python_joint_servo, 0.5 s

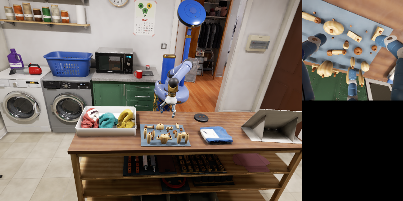R joints -12 53 -53 73 42 73 -116, 599 -155 158, -1 0 -100, 25 97 0, 95, tips 0 -60 147, 46 27 147, -46 26 147. Torso joints 592. Base. Camera 1792 -532 860, -88 17 -44, 15 99 7
arm.servo_j([-0.217, 0.931, -0.925, 1.273, 0.727, 1.282, -2.017])
arm.gripper.move(0.095)
arm.move_thumb(0.000, -0.060, 0.147)
arm.move_index(0.046, 0.027, 0.147)
arm.move_middle(-0.046, 0.026, 0.147)
torso.move(0.592)
base.move(0.000, 0.000, 0.000)

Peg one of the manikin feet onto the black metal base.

arm.servo_j([-0.237, 1.046, -0.861, 1.288, 0.799, 1.153, -2.004])
arm.gripper.move(0.057)
arm.move_thumb(0.000, -0.043, 0.147)
arm.move_index(0.027, 0.016, 0.147)
arm.move_middle(-0.027, 0.015, 0.147)
